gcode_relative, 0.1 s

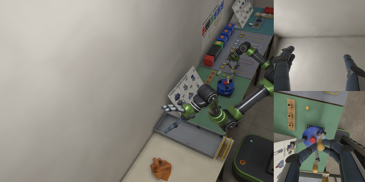R 469 -267 1072, -1 2 -100, -96 -28 0, 11, tips 0 -13 145, 12 16 146, -12 15 146. L 451 813 1666, 54 83 12, -4 17 -98, 126, tips 0 75 145, 12 -74 147, -12 -74 146. Base. Camera 43 1325 2592, 50 -47 -72, -81 -56 -20

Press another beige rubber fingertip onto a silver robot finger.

T1 G91 G1 X0.0 Y0.1 Z-2.3 A0.0 B0.0 C0.0 S0.0
